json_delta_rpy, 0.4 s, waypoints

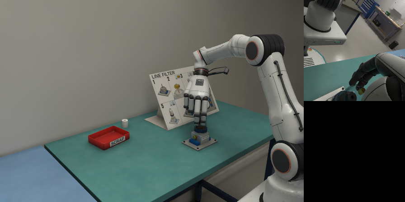R 525 -117 120, -1 3 -100, -56 83 3, 59, tips 22 26 176, 34 107 178, 9 107 178, -14 57 94, -30 55 85. Base. Camera -217 821 614, 71 -62 -33, -66 -76 0

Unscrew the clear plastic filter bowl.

{"arm": {"position": {"x": 0.0, "y": 0.3, "z": -0.9}, "rotation": {"roll": 0.0, "pitch": 0.1, "yaw": 2.9}, "grip": 0.21, "thumb": {"thumb_x": 0.1, "thumb_y": 10.1, "thumb_z": -1.0}, "index": {"index_x": 0.0, "index_y": -6.5, "index_z": 0.0}, "middle": {"middle_x": 0.0, "middle_y": -7.2, "middle_z": -0.9}, "ring": {"ring_x": -0.1, "ring_y": 0.8, "ring_z": -0.8}, "little": {"little_x": -0.5, "little_y": 0.2, "little_z": -0.2}}, "base": {"forward": -0.1, "left": -0.1, "turn_left": 0.0}}
